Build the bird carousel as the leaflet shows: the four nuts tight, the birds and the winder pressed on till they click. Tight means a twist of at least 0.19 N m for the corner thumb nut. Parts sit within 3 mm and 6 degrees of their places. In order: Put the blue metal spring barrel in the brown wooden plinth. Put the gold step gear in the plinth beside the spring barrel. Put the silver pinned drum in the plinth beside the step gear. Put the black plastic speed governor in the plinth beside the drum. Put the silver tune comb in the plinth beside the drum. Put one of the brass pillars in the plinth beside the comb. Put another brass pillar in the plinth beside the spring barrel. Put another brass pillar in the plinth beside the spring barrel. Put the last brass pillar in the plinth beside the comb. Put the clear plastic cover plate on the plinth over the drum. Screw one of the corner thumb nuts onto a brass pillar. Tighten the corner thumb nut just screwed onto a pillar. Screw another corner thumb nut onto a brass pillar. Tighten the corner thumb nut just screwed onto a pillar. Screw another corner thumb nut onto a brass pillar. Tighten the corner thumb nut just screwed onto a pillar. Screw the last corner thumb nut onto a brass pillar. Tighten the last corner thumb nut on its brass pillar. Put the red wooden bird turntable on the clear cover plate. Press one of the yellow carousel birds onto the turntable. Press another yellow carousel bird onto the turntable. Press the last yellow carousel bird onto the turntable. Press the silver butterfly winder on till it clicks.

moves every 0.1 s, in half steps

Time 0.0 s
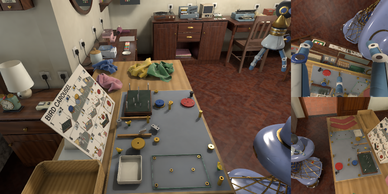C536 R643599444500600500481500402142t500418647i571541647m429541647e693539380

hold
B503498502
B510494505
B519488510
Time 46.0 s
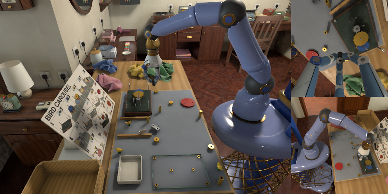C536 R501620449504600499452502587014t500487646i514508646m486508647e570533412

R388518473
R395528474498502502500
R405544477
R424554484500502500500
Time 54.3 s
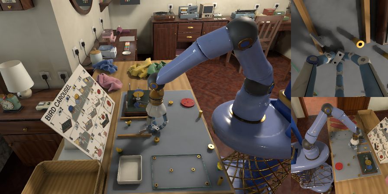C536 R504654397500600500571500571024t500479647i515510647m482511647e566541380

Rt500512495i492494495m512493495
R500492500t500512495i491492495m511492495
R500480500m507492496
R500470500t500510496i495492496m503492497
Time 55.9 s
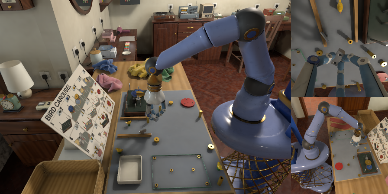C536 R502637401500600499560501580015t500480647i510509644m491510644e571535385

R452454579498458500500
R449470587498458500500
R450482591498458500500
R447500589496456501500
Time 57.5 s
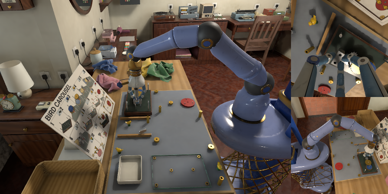C536 R482640435501600495502505600015t500480647i509509644m491509644e551550407

R501506504
R500510502
R500512500
R500512500
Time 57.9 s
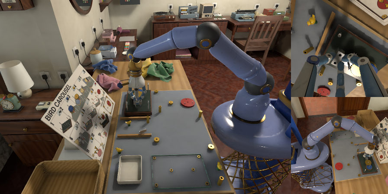C536 R482642435500600493502507600014t500480647i509509644m491509644e551550408

hold
Rm503493498
hold
hold
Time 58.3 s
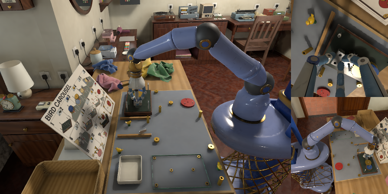C536 R482643435500600493502507600015t500480647i509510644m491510644e550551408

R498506500
R498514500
R498514500
R498510500
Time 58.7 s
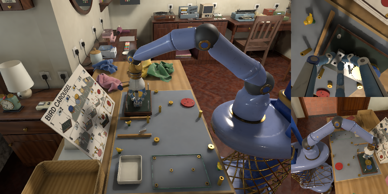C536 R482645435500600493502507600014t500480647i508509644m491509644e550552408

hold
hold
R498508500t500508497i498495499m503495498
Rt500503499i499498499m501498499
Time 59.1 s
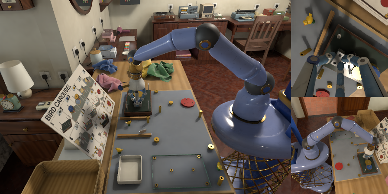C536 R481645435500600494502506600014t500480647i508509644m490509644e550551408

Rt500499500i501500500m499500500
Rt500499500i502501500m499501500
Rt500499499m498501500
Rt500498499i504502501m498501500
Rt500497499i506503501m496502500
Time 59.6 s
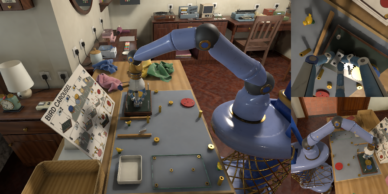C536 R481645435499600494502506600017t500477647i507509642m488510644e550551408

Rt500497500i508504502
Rt500499500i509505502m498501500
Ri509505503
Ri510505504
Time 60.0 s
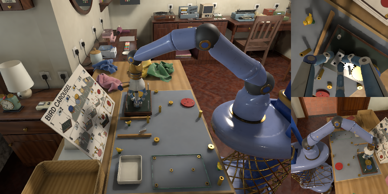C536 R481645435500600494502506600022t500475647i509510641m486512644e550551408

R504506501i510505504
R508502501i511506505
R506490501i511506505
R502472502i509506504
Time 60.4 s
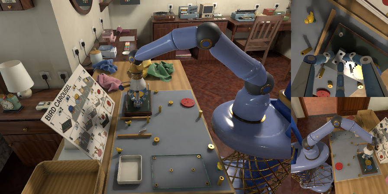C536 R483644435500600493502507600026t500475647i516512644m486512644e551550407

R503448495500494498500
R509430482502488500500i499499500m498500501
R521436452504482499500i498497500m496500502
R533456426504476501500t500501500i500496501m494500503
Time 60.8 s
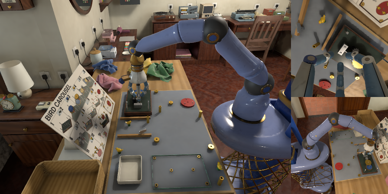C536 R485632430500600495494505600030t500475647i519514646m484512645e556544405

R538492411506472501500m495500502
R539524413506474499500
R528550433504478499500m499500500
R519562452504482499500
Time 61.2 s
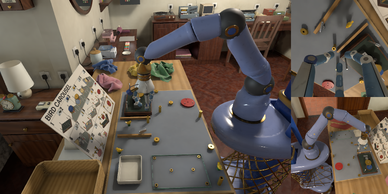C536 R492635413500600499475501597032t500476647i521512647m480512647e564538396

R510554476
R505536493
R504520501
hold
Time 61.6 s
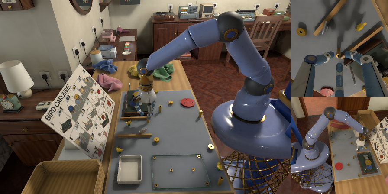C536 R494644410500600500471500596031t500476647i521512647m480512647e562540395

R500500500
hold
hold
R502514500
R506530497
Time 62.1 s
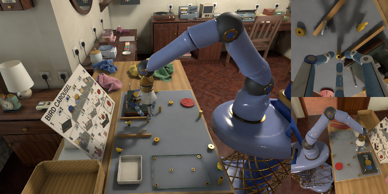C536 R494646410500600500471500596031t500476647i521512647m480512647e562540395

R504532497
R502526500
R500514502
R500504500
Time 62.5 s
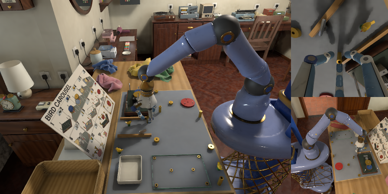C536 R494651410500600500471500596031t500476647i521512647m480512647e560542394

hold
Rt500503500i496498500m503498500
Rt500505500i494497500m505497500
Rt500505500
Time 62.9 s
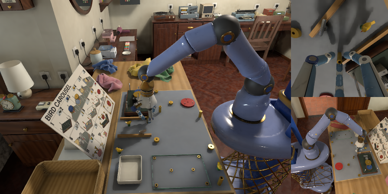C536 R495651410500600500471500596024t500480647i517510647m483510647e560542394

Rt500505500i494497500m505497500
Rt500505500i494497500m505497500
Rt500505500i494497500m505497500
Rt500505500i494496499m505497499
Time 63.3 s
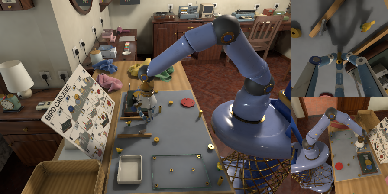C536 R495651410500600500471500596012t500485647i511507648m488507647e560542394

Rt500505500i494496499m506497499
Rt500502499i496497498m504498498
Rt500505497i492495495m508496496
Rt500508495i488493492m511494493
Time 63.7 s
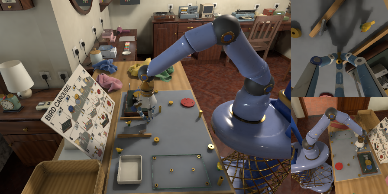C536 R494651410500600500471500596009t500486647i510506647m489506647e560542394

Rt500509495i487493492m512494493
Ri488493493
R500498500i489493493
R500486502
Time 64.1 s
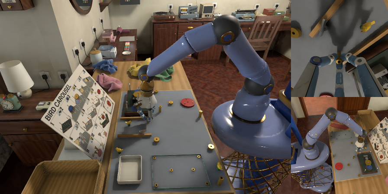C536 R495651410500600500471500596008t500487646i509506647m489506647e560542394

R500474502m511494494
R502464500
R502464498
R500476500
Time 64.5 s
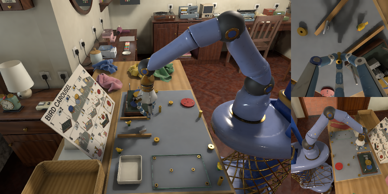C536 R495644410500600500471500596008t500487646i509506647m489506647e563539395

hold
R500500500
hold
hold
hold
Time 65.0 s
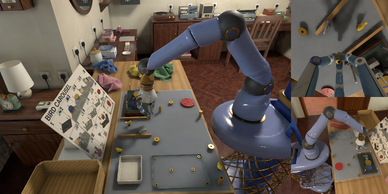C536 R495643410500600500471500596008t500487646i509506647m489506647e563539395

R500486502
R501470504
R503450508500498500500
R503434518
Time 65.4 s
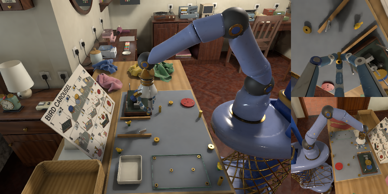C536 R495636411500600500470500595008t500487646i509506647m489506647e566537395

R502428540
R500436561
R499464569
R501492567
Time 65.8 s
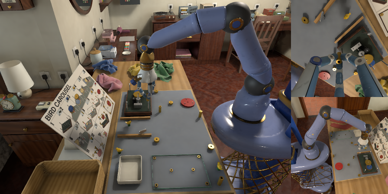C536 R495625424500600500470500595008t500487646i509506647m489506647e569534400

R501514542500498500500
R501524518i490492494e489508498
hold
R502504498
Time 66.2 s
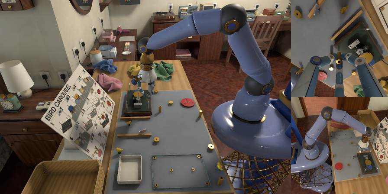C536 R495628428500600500469500595008t500487646i509506647m489506647e566535402

hold
R500500500
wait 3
R500500500
R502502500
R502508500
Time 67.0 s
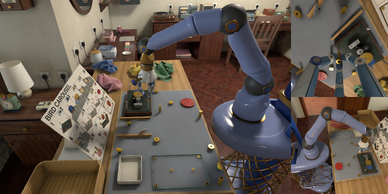C536 R496629428500600500469500595008t500487646i509506647m489506647e567535401

R500510500
R500512500
R502512498
hold
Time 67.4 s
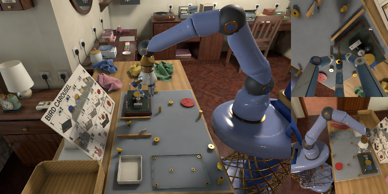C536 R496631427500600500469500595008t500487646i509506647m489506647e566536401

R500502500
hold
hold
R500512500
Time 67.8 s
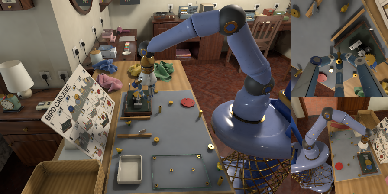C536 R496631427500600500469500595008t500487646i509506647m489506647e566536401

R502526500
R502534500
R500536500m510493494
R500536500
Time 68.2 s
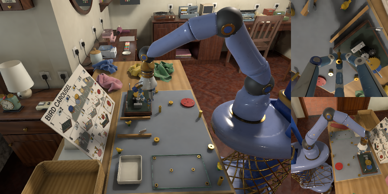C536 R496638427500600500469500595008t500487646i509506647m489506647e563538401

R500534500
R502526500
R500516500
R500506500
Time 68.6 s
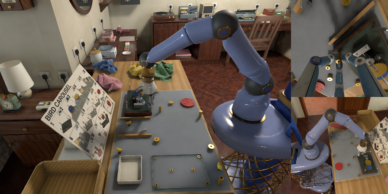C536 R496644427500600500469500595008t500486646i509505647m489505647e561540401

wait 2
Rt500507497i492494496m508495496
Rt500502499i497498499m503498499
Rt500499500i501500500m499500500
Rt500499500i501501500m499501500
Rt500498499i502501499m498501499
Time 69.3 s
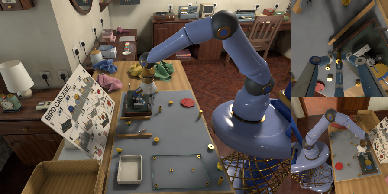C536 R496644427500600500469500595012t500485647i511507648m487506647e561540401

Rt500498499i502501499
R500500500t500494500i506503500m495503500
Rt500496500i506503500
hold
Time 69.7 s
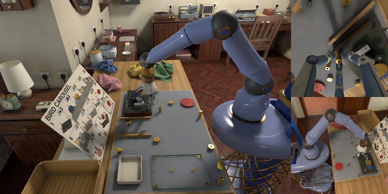C536 R496644427500600500469500595022t500480646i516509647m483509647e561540401

hold
R500498500m500501500
R500484500
R502468500t500500501m500501500
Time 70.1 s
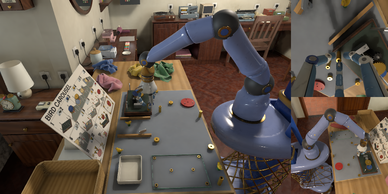C536 R496642427500600500469500595024t500480646i517510647m483510647e561539401

R509450503
R521440505t500499501i501501500m499501500
R553454514t500499500
R585480523500502498500t500498500i502501500m498501500
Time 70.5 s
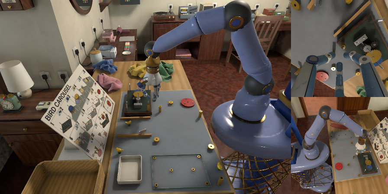C536 R504632429499600500469500595026t500479647i518511647m482511647e570533402

R596504527
R593524526t500498500
R578540520i501501500m499501500
R559546517i501501500
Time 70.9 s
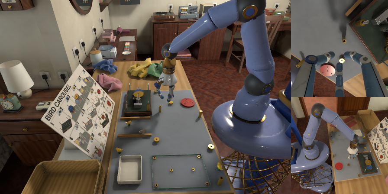C536 R522638434500600500470500595029t500477647i519511647m480511647e581527405

R534542511
R515534504
R504518501
hold
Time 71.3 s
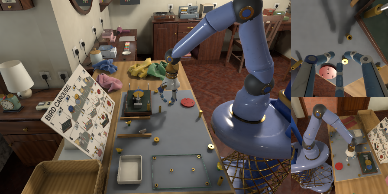C536 R526644435500600500470500595030t500477647i520512647m480512647e579527406

hold
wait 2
R489490496
R474482490
R452486481
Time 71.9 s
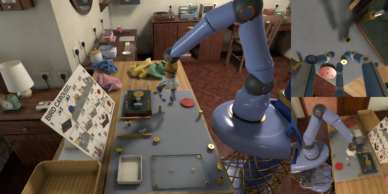C536 R523642434500600500470500595030t500477647i520512647m480512647e579528405

R437496476
R446510478
R465518485
R485512494500502502500
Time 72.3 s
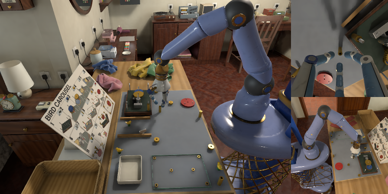C536 R512644430501600500470500595030t500477647i520512647m480512647e571532403

R496504499
hold
hold
hold
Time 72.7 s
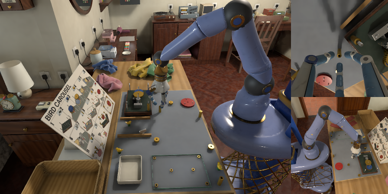C536 R512644430500600500471500596030t500477647i520512647m480512647e571532403

R500516500
R502532500
R500534500
R500526502
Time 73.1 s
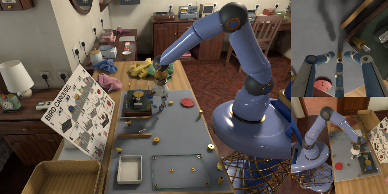C536 R512650430500600500471500596030t500477647i520512647m480512647e568534403

R500514502
hold
hold
Rt500504500i497498500m503498500
Rt500506500i495497500m505497500
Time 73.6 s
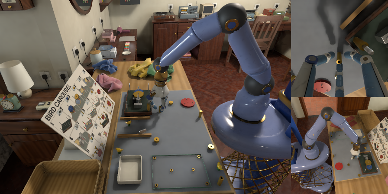C536 R512651430500600500471500596027t500479647i519511647m481511647e567535403

Rt500506500
Rt500506500i495497500m505497500
Rt500506500i495497500m505497500
Rt500506500i495497500m505497500
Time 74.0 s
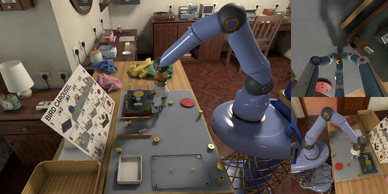C536 R512651430500600500471500596013t500486647i513508647m487508647e567535403

Rt500506499i495497499m505496499
Rt500502499i494497499m502499499
Rt500503498i495497497m505497497
Rt500507497i492495495m509495495
